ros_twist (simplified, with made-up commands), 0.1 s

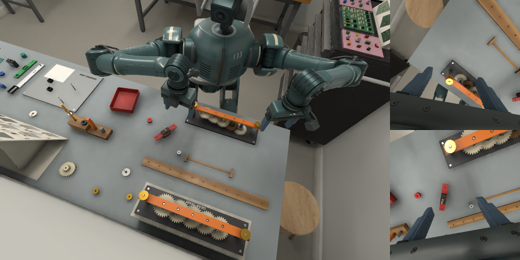R 361 -162 183, 0 0 -100, 40 92 0, 87. L 427 182 218, 0 0 -100, 18 -98 0, 86. Base. Camera 791 -119 785, -50 3 -86, -3 100 5

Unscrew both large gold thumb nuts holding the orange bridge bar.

right_twist: {linear: {x: -0.085, y: 0.060, z: -0.036}, angular: {x: 0.00, y: 0.00, z: -2.06}}
right_gripper: {position: 0.047}
left_twist: {linear: {x: -0.179, y: -0.039, z: -0.151}, angular: {x: 0.01, y: -0.01, z: 0.97}}
left_gripper: {position: 0.046}
cmd_vel: {linear: {x: 0.000, y: 0.000}, angular: {z: 0.00}}
